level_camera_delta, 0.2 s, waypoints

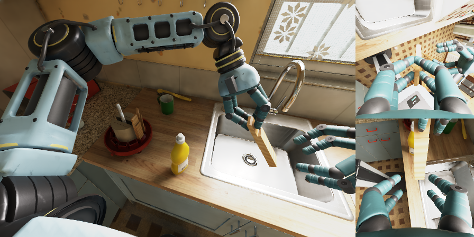R 275 273 153, -54 79 28, 45 -1 89, 53, tips 19 -35 131, 19 35 131, -19 34 131, -19 -35 131. L 178 247 238, 44 78 -44, 72 -60 -35, 0, tips 19 4 129, 19 -6 130, -19 -5 130, -19 14 131. Base. Head 27 45. Camera 1494, 0 71 71, 100 0 0

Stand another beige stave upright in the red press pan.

R540524453479500459501t500500500i500501500m500501500r500500500 L476501545497488510500t500480487i500532476m500531476r500466478 B500500500
